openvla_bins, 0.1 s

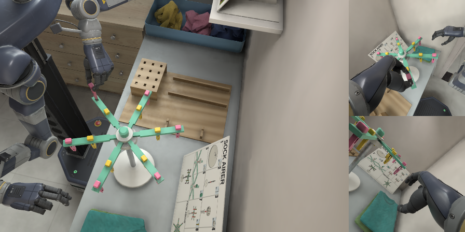R -358 263 807, 54 57 62, 84 -28 -46, 70, tips 15 4 125, 24 89 126, 6 89 125, -10 40 66, -21 39 60. L -274 -103 882, -33 67 67, -64 -68 36, 7, tips 15 -31 125, 15 -62 125, 7 -45 65, -10 -42 58, -21 -41 52. Base. Camera 1893, 3 -51 -86

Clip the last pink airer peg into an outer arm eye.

128 128 128 128 128 128 188 128 128 128 128 128 128 128 128 128 128 128 128 128 128 128 128 129 129 128 128 128 0 128 128 128 128 128 128 128 128 128 128 128 128 128 128 128 128 128 128
